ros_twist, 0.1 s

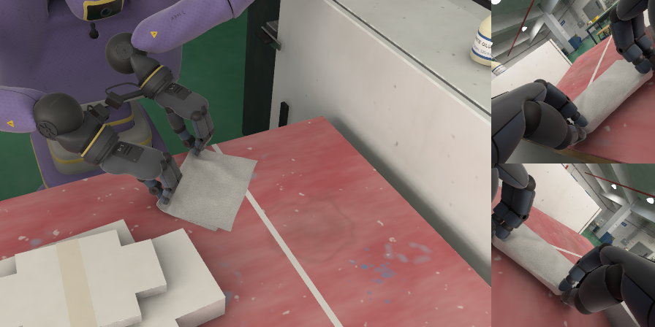R 657 -9 836, 17 27 -95, 62 72 31, 0, tips 17 33 106, 26 41 107, 7 41 107. L 563 85 834, 26 17 -95, -72 -63 -31, 0, tips 17 -31 107, 26 -41 107, 7 -41 107. Camera 1275 -193 1451, -67 36 -65, 44 90 4

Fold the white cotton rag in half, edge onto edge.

right_twist: {linear: {x: 0.000, y: 0.000, z: 0.000}, angular: {x: 0.00, y: 0.00, z: 0.00}}
right_gripper: {position: 0.000}
right_thumb: {thumb_x: -0.020, thumb_y: -0.210, thumb_z: 0.080}
right_index: {index_x: 0.000, index_y: 0.180, index_z: 0.070}
right_middle: {middle_x: 0.000, middle_y: 0.140, middle_z: 0.030}
left_twist: {linear: {x: 0.000, y: 0.000, z: 0.000}, angular: {x: 0.00, y: 0.00, z: 0.00}}
left_gripper: {position: 0.000}
left_thumb: {thumb_x: -0.020, thumb_y: 0.210, thumb_z: 0.080}
left_index: {index_x: 0.000, index_y: -0.190, index_z: 0.070}
left_middle: {middle_x: 0.000, middle_y: -0.160, middle_z: 0.050}
